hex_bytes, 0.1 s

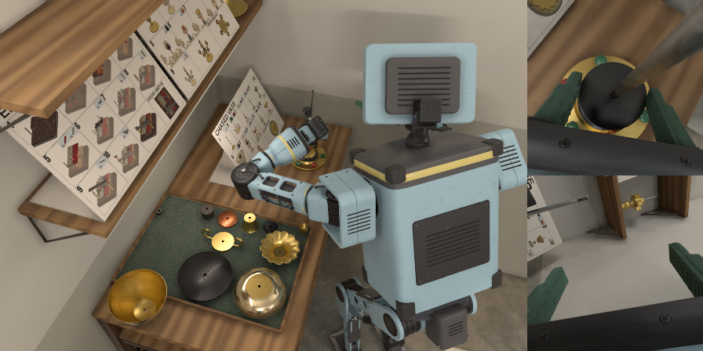R 355 933 1247, -87 -34 37, 31 -94 -13, 110. L 166 1163 1262, -4 78 62, 100 0 6, 69. Base. Camera 1274, -1 74 67, 100 1 0

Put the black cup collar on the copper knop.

80080080080080080000F7FA80080780080080076A800800800
